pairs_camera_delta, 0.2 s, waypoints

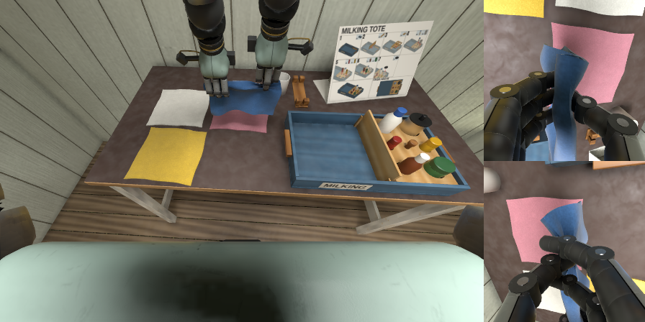R 73 -244 516, 1 28 96, -6 96 -28, 0, tips 0 4 143, 23 -15 139, 0 16 151, -23 -15 139. L -69 -232 549, 1 28 96, 6 -96 28, 4, tips 0 9 143, 23 -8 145, 0 -13 147, -23 -8 145. Base. Head 0 58. Camera 1366, 0 -53 -85

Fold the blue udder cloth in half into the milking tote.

R: position x=-1 y=+0 z=+0 thumb thumb_x=+0 thumb_y=+22 thumb_z=-18 index index_x=+0 index_y=+0 index_z=+0 middle middle_x=+0 middle_y=-34 middle_z=-16 ring ring_x=+0 ring_y=+0 ring_z=+0 | L: position x=-1 y=+0 z=+0 grip=-4 thumb thumb_x=+0 thumb_y=-5 thumb_z=-2 index index_x=+0 index_y=+0 index_z=-1 middle middle_x=+0 middle_y=+6 middle_z=-2 ring ring_x=+0 ring_y=+1 ring_z=+0 | base forward=+0 left=-4 turn_left=+0.0
